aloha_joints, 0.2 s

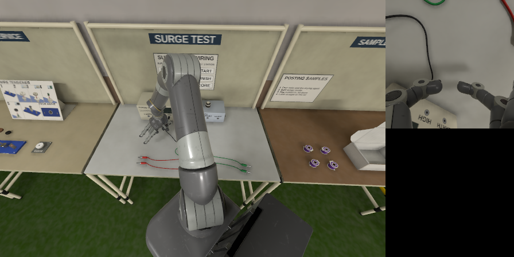R joints 36 47 18 102 -33 30 -91, 620 -208 81, 17 -2 -99, 15 99 0, 27, tips 0 -26 158, 30 125 157, 0 24 160, -30 125 157. Torso joints 880. Base. Head -45 50. Camera -6 102 895, 46 -45 -77, -71 -71 0
[0.626, 0.817, 0.323, 1.773, -0.572, 0.519, -1.591, 0.18, 0.000, -0.026, 0.158, 0.030, 0.125, 0.157, 0.000, 0.024, 0.160, -0.030, 0.125, 0.157, 0.880, 0.000, 0.000, 0.000, -0.785, 0.872]

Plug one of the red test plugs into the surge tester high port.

[0.639, 0.795, 0.395, 1.868, -0.622, 0.495, -1.722, 0.18, 0.000, -0.026, 0.158, 0.030, 0.124, 0.157, 0.000, 0.024, 0.160, -0.030, 0.125, 0.157, 0.880, 0.000, 0.000, 0.000, -0.784, 0.872]
